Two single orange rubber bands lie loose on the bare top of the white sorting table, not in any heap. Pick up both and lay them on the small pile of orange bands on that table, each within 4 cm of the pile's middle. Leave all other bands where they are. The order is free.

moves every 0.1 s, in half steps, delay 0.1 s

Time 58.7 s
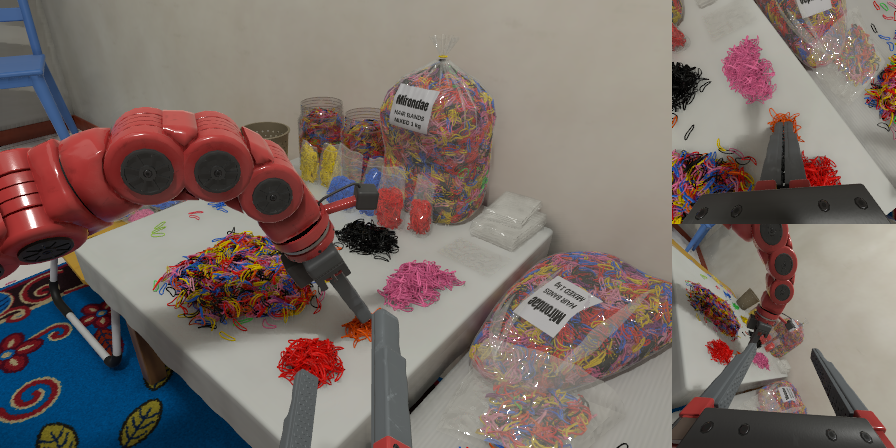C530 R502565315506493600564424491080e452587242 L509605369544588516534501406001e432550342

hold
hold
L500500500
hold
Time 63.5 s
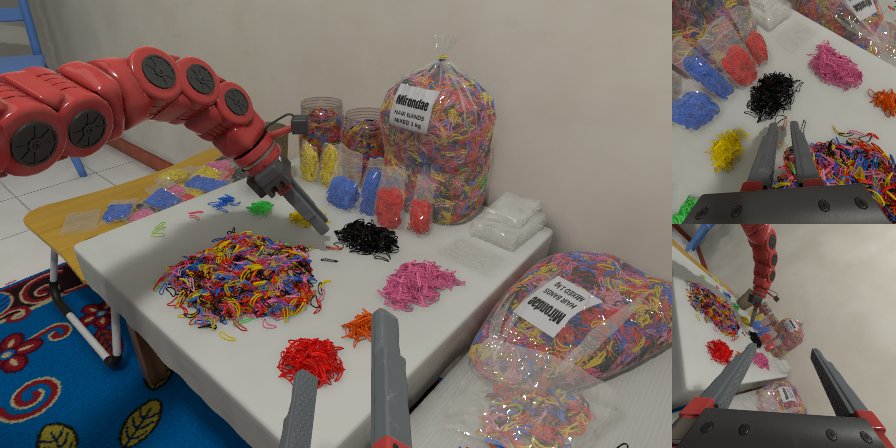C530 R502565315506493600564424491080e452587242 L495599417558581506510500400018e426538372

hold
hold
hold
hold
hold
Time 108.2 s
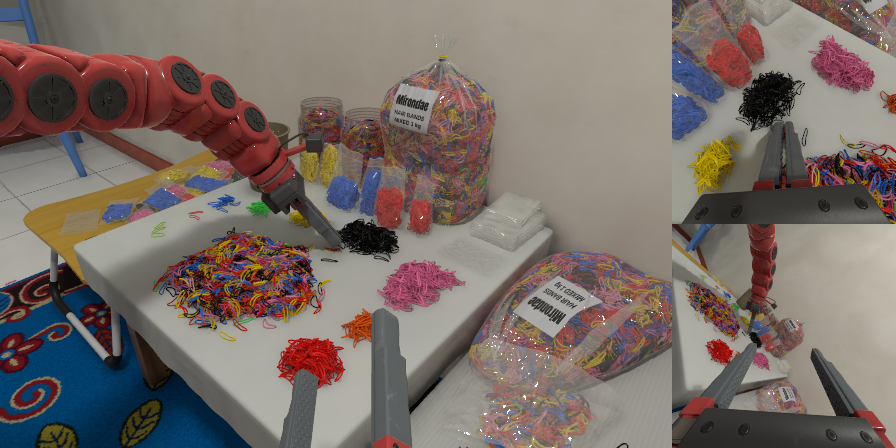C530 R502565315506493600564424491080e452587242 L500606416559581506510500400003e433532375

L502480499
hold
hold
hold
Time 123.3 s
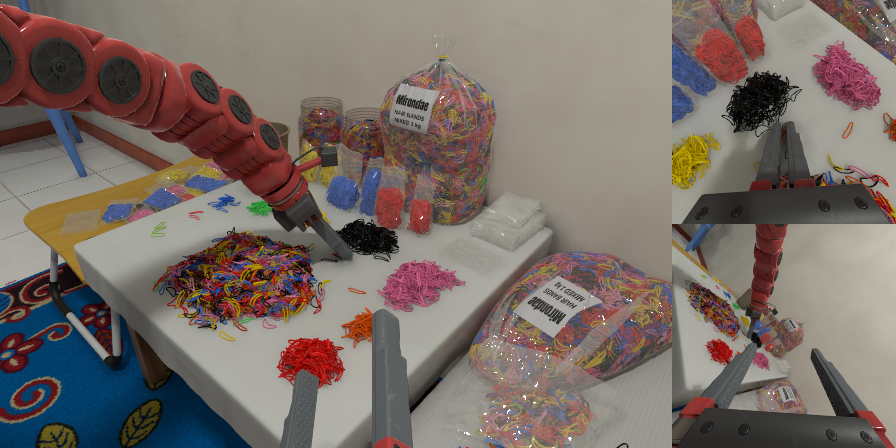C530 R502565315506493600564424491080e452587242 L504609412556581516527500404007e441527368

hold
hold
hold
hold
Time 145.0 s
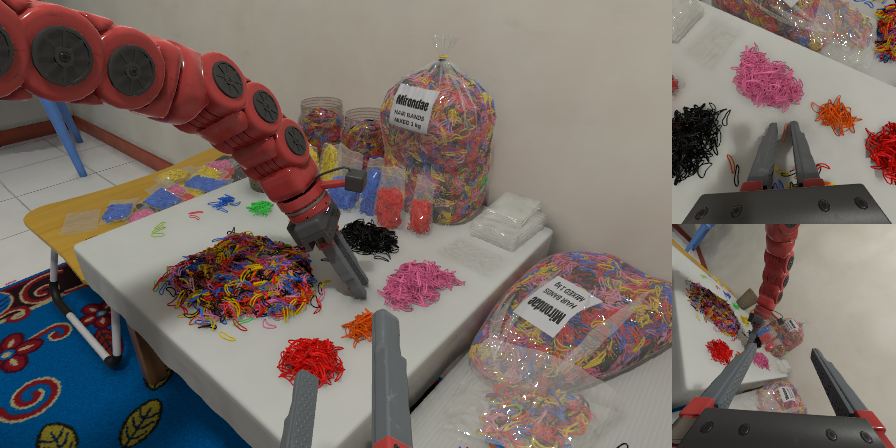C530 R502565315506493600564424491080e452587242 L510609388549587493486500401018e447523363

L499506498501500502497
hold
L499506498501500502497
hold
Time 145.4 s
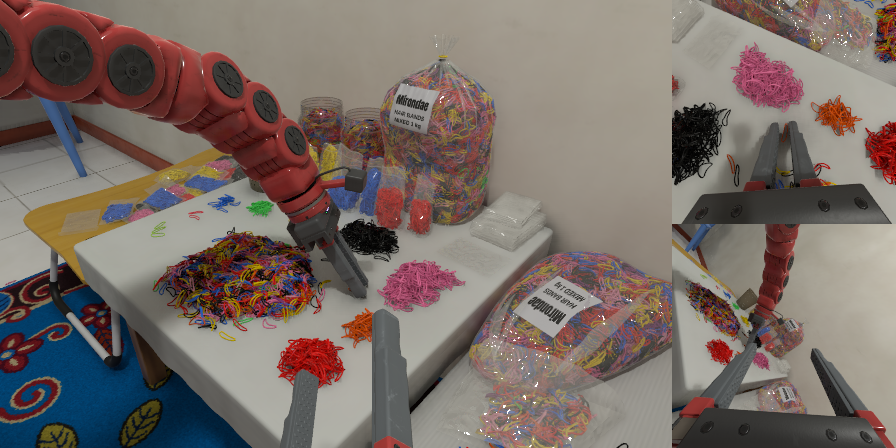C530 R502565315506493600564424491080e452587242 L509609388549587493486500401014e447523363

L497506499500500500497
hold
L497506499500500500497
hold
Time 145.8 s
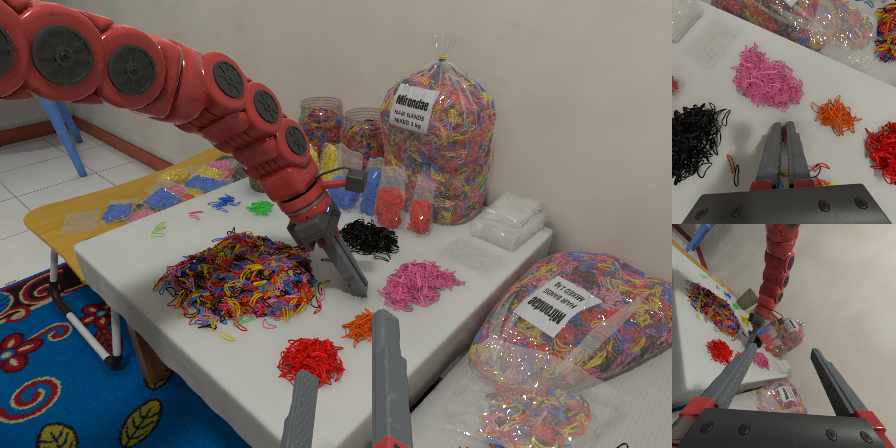C530 R502565315506493600564424491080e452587242 L510609388548587493486500401007e447523363

L499504498
L499494498
L498482501
L498464501
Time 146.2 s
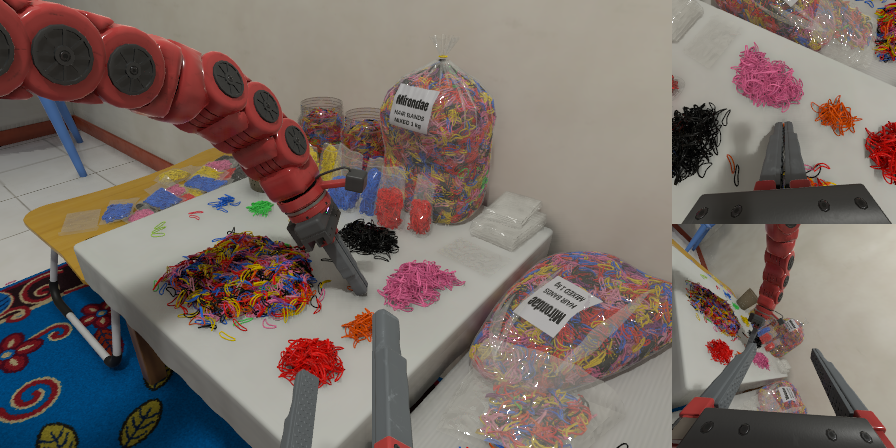C530 R502565315506493600564424491080e452587242 L509609388548587493486500401002e447523363

L498450501
L502442499
L501450496
L501466497
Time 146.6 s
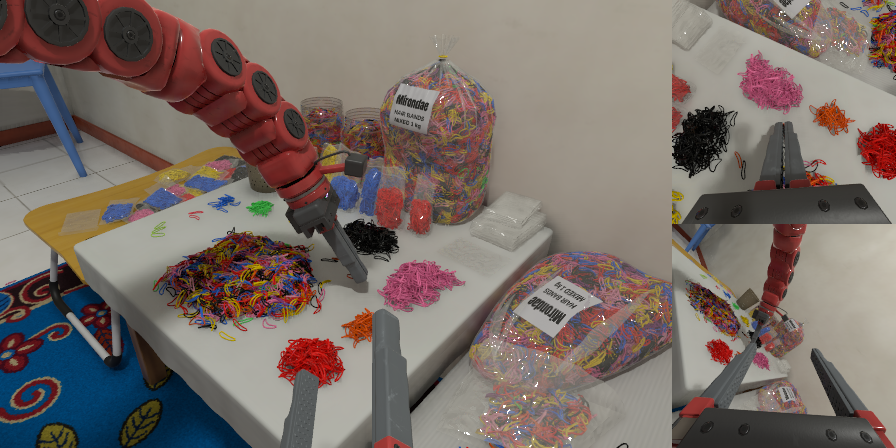C530 R502565315506493600564424491080e452587242 L509603388549587493486500401002e448515364

L500480500
hold
hold
hold
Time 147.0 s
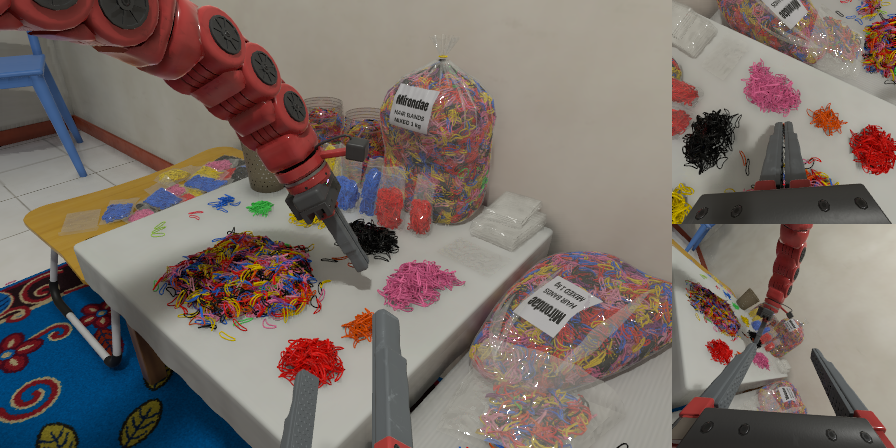C530 R502565315506493600564424491080e452587242 L510599388548587493486500401002e448511364

hold
hold
hold
hold
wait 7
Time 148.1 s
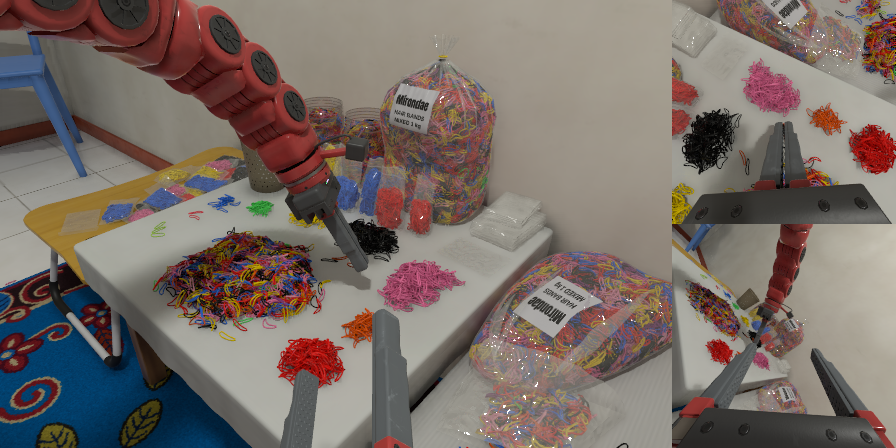C530 R502565315506493600564424491080e452587242 L509599388548587493486500401002e448511364

hold
hold
hold
hold
hold
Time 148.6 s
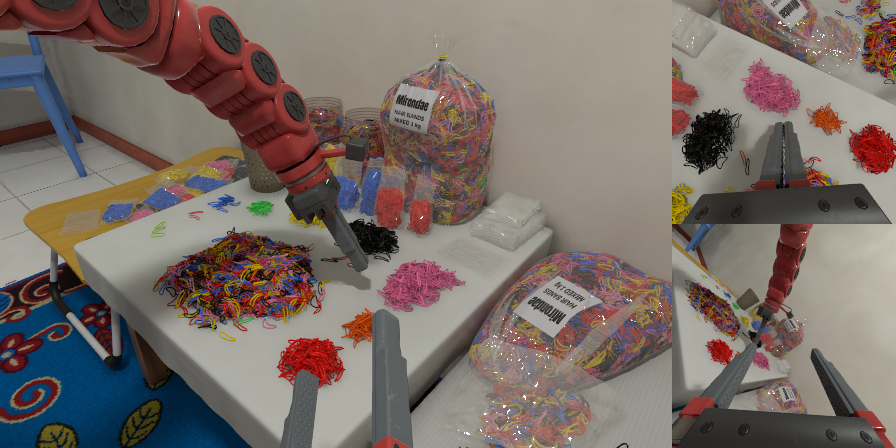C530 R502565315506493600564424491080e452587242 L509599388548587493486500401002e448511364

hold
hold
hold
hold
hold
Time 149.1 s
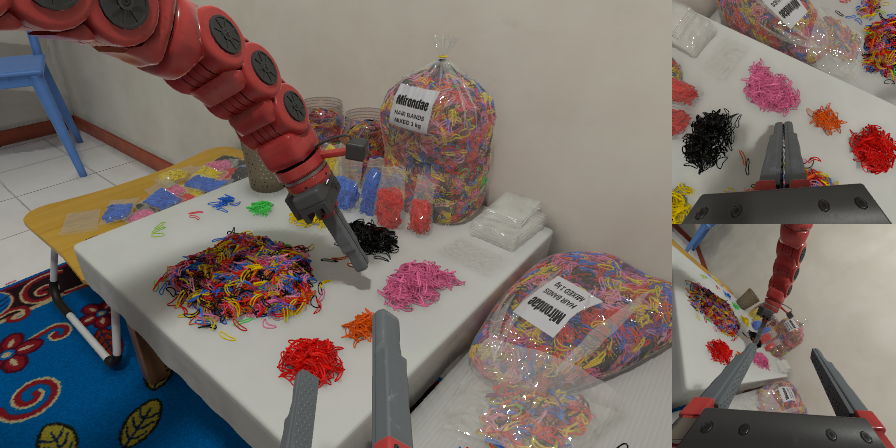C530 R502565315506493600564424491080e452587242 L509599388548587493486500401002e448511364

hold
hold
hold
hold
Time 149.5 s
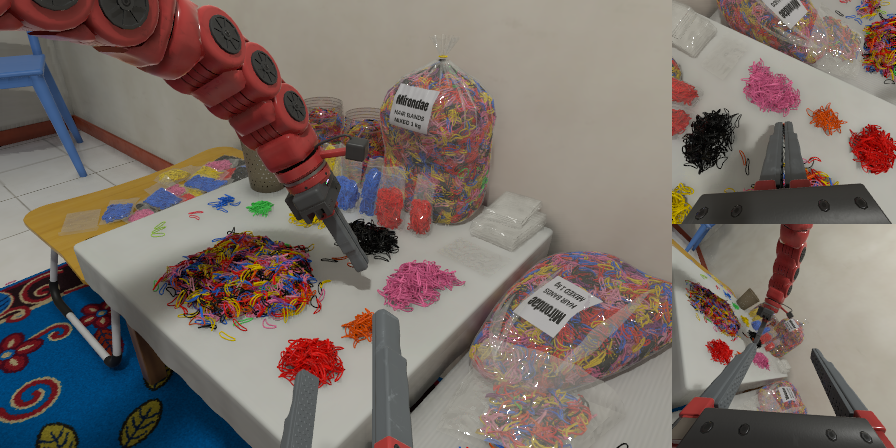C530 R502565315506493600564424491080e452587242 L509599388548587493486500401002e448511364

hold
hold
hold
hold
hold
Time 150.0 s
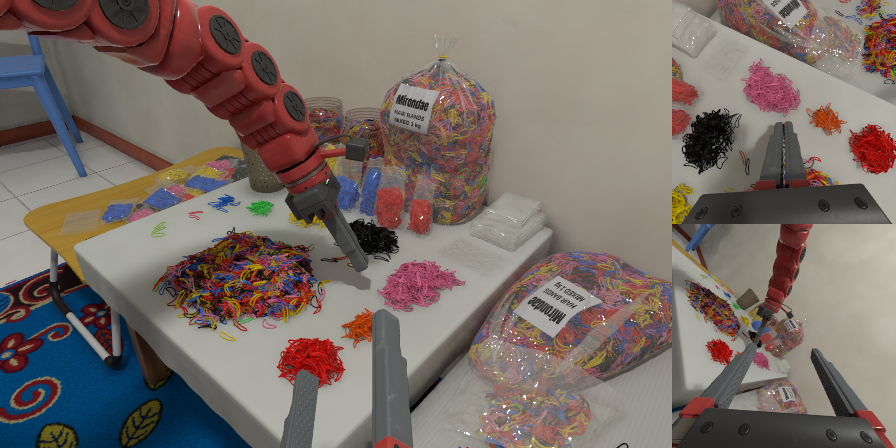C530 R502565315506493600564424491080e452587242 L509599388548587493486500401002e448511364

hold
hold
hold
hold
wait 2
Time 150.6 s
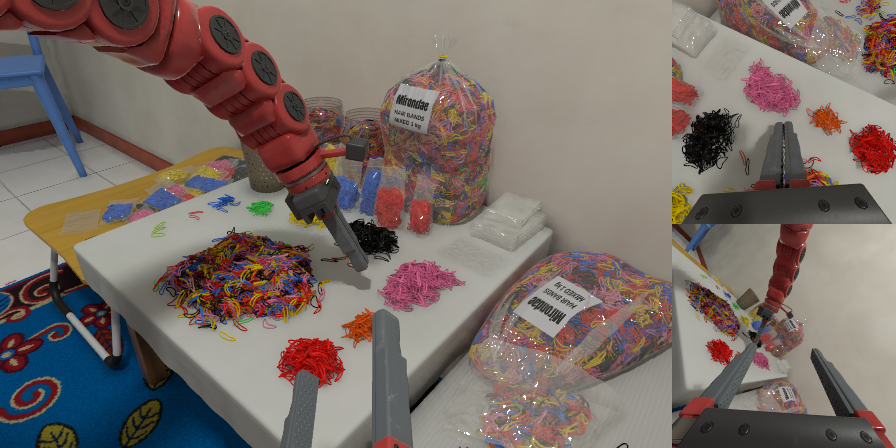C530 R502565315506493600564424491080e452587242 L509599388548587493486500401002e448511364

hold
hold
hold
hold
hold
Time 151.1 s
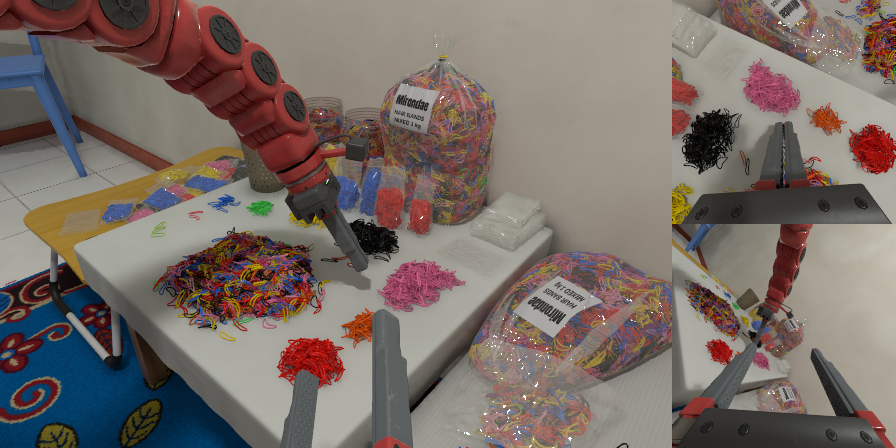C530 R502565315506493600564424491080e452587242 L509599388548587493486500401002e448511364

hold
hold
hold
hold
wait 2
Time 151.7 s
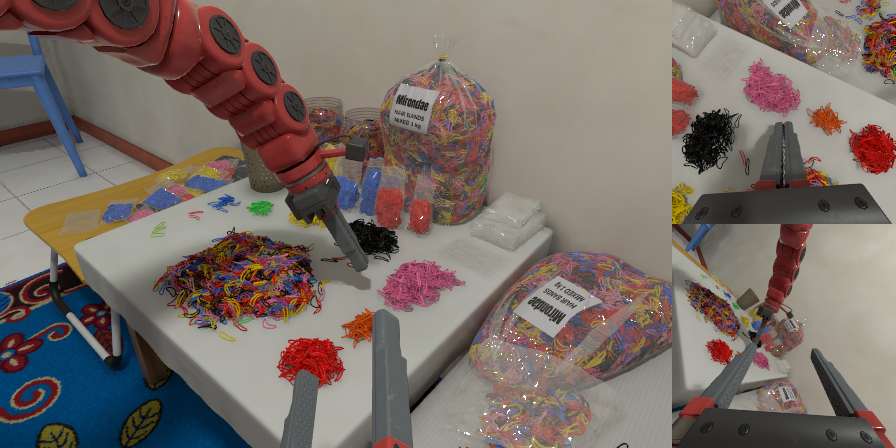C530 R502565315506493600564424491080e452587242 L509599388548587493486500401002e448511364

hold
hold
hold
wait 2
Le501510489
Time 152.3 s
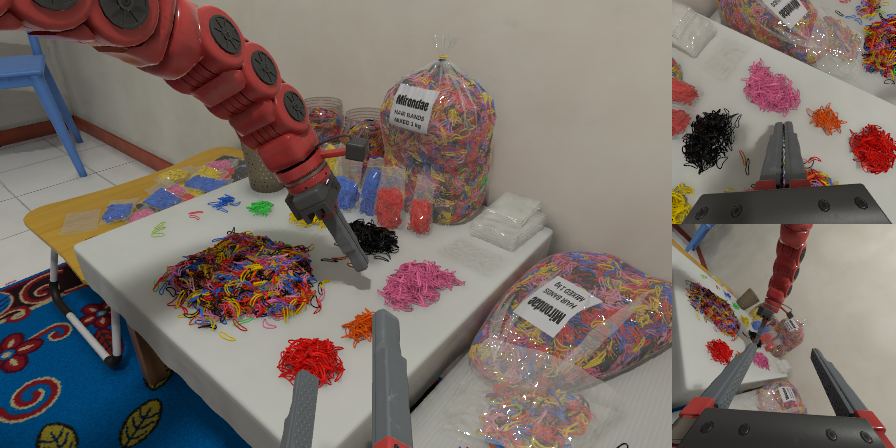C530 R502565315506493600564424491080e452587242 L509599388548587493486500401002e448511364

Re502498499 Le500520481
Le498532475
Re502500499 Le497536473
Le497538473
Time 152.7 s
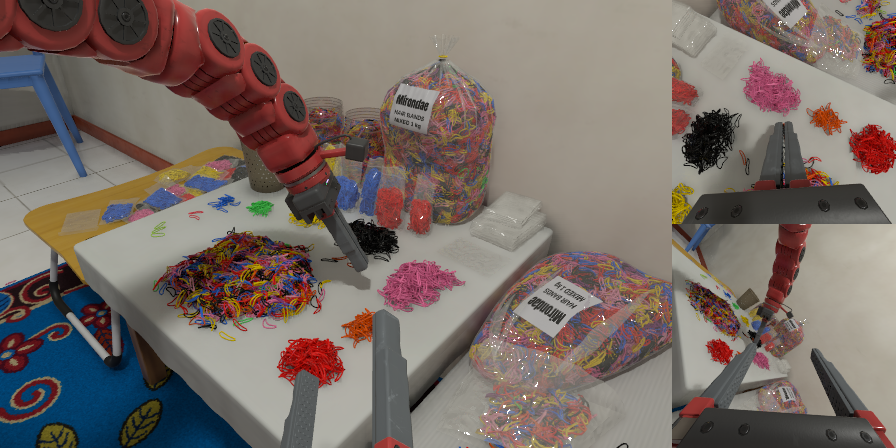C530 R502565315506493600564424491080e452587242 L509599388548587493486500401002e448513362

Le492550471
Le490548478
Le486550484
L500502500e485550493
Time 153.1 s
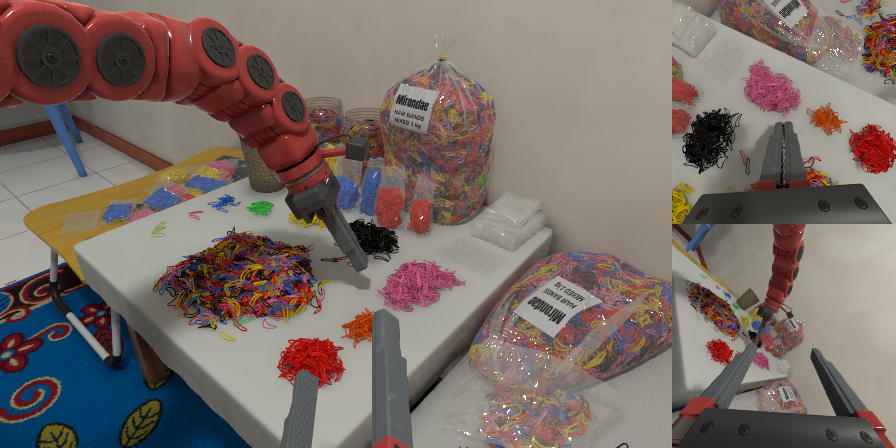C530 R502565315506493600564424491080e452587242 L509599388548587493486500401002e447520358

Le482548498
Le480546503
Le479542505
Le478540510
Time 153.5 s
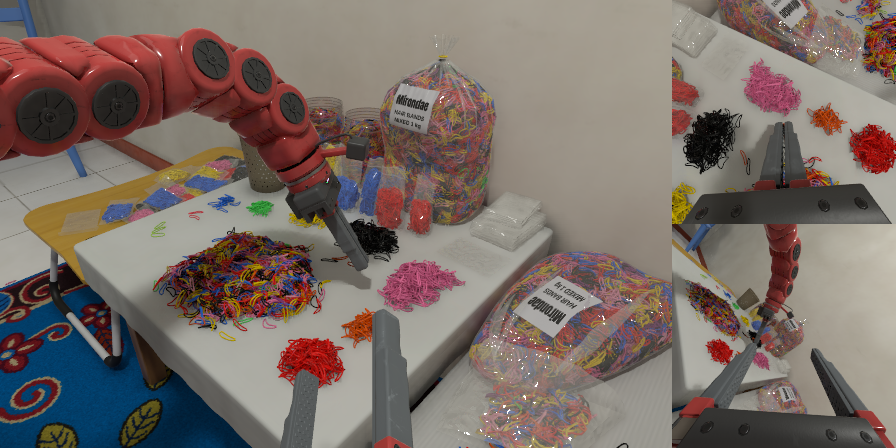C530 R502565315506493600564424491080e452587242 L509599388548588493486500401002e444528357

L499502492499496498500e477540502
L499504479500488500500e477540483
L501502461500476500500e475540460
L502502444500466500500
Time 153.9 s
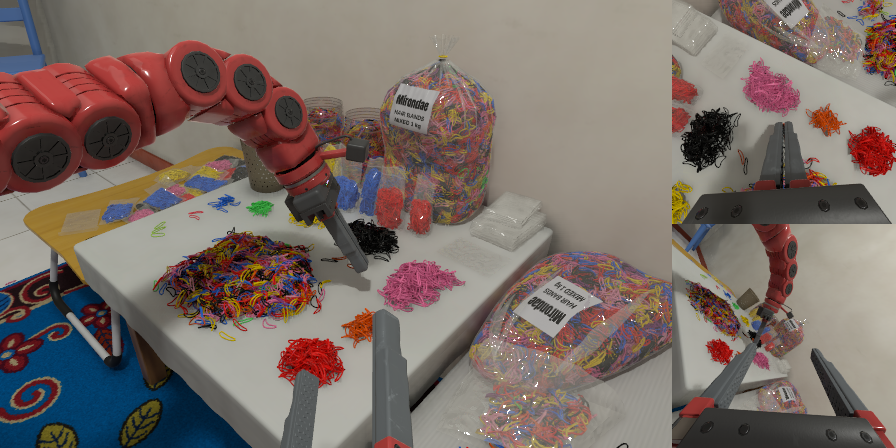C530 R502565315506493600564424491080e452587242 L510599387548587495489500401002e441534357

L501500436500458500500e465540442
L500500434501456502500e466538450
L499508437499458503500e470536462
L500520445498468501500
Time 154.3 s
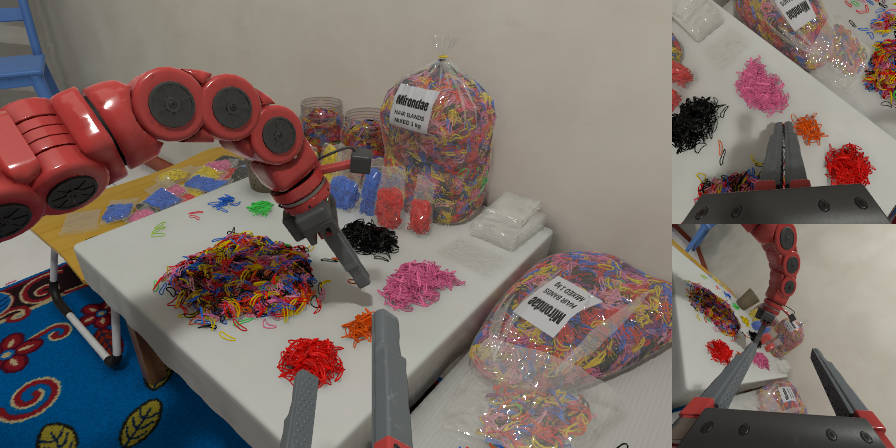C530 R502565315505493600564424491080e452587242 L510599378548588505510501400002e435541349

L502530457498478501500
L499536473
L500528487
L500520494
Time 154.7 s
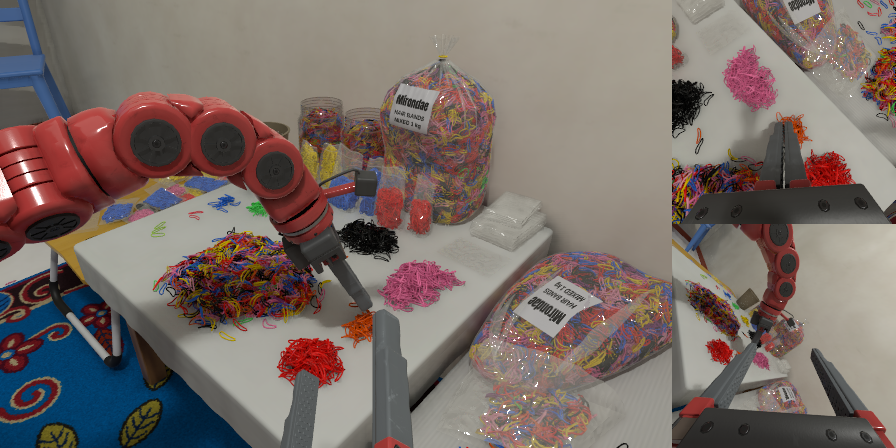C530 R502565315506493600564424491080e452587242 L510603372546588510522500402002e433546345

L499510498
hold
hold
hold
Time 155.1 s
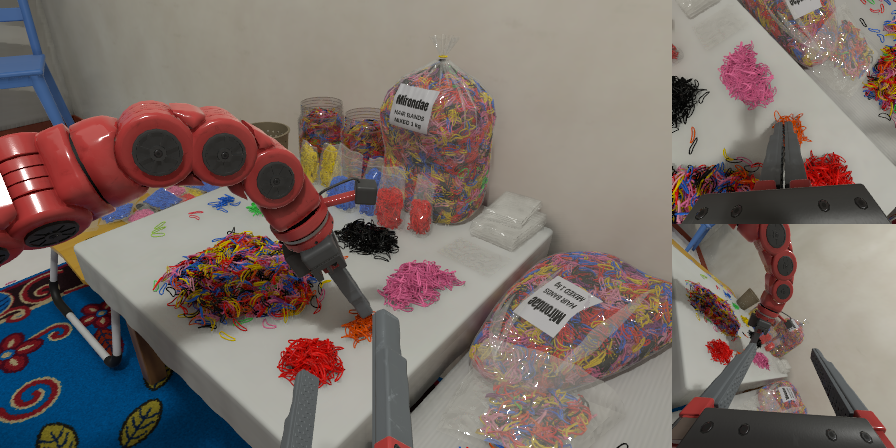C530 R502565315506493600564424491080e452587242 L510605371546588510522500402002e433547344

hold
hold
hold
hold
hold
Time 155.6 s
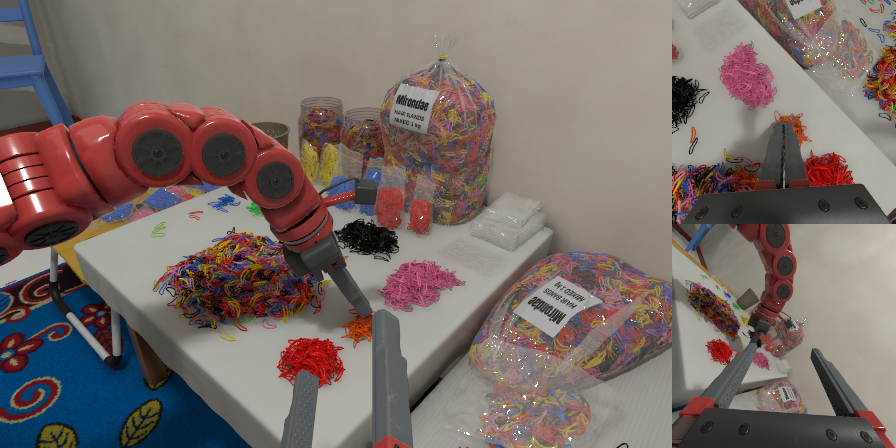C530 R502565315506493600564424491080e452587242 L510605371546588510522500402002e433547344

hold
hold
hold
hold
hold
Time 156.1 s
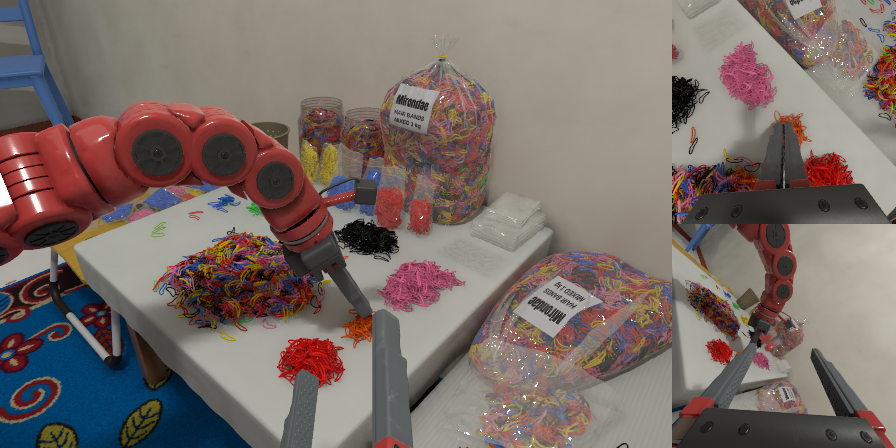C530 R502565315506493600564424491080e452587242 L510605371546588510522500402002e433547344

hold
L500500500500500500511
hold
hold
hold
